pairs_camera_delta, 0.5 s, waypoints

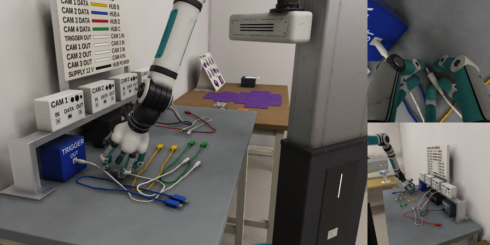R -191 119 888, -48 74 47, 75 63 -20, 36, tips 0 -25 146, 23 -7 146, 12 24 146, -12 24 146, -23 -7 146. Base. Camera 401, 0 -96 -29

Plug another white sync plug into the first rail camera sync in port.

position x=-2 y=-9 z=+0 rotation rx=-4.6 ry=+2.8 rz=-9.1 grip=+14 thumb thumb_x=+0 thumb_y=-8 thumb_z=+0 index index_x=+8 index_y=-2 index_z=+0 middle middle_x=+7 middle_y=+4 middle_z=+1 ring ring_x=-7 ring_y=+3 ring_z=+1 little little_x=-8 little_y=-2 little_z=+0 | base forward=+0 left=+0 turn_left=+0.0
